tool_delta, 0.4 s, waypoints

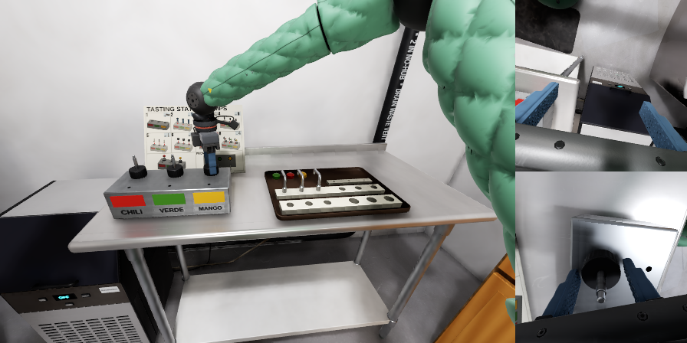R -152 287 589, 0 100 0, 42 0 -91, 58. L -551 143 278, 0 100 0, -99 0 -10, 110. Base. Head -6 27. Camera 1344, 0 46 89, 100 -1 0

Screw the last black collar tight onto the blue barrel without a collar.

R502501502500500404500 L500499500500500500500 B500501501 E501500
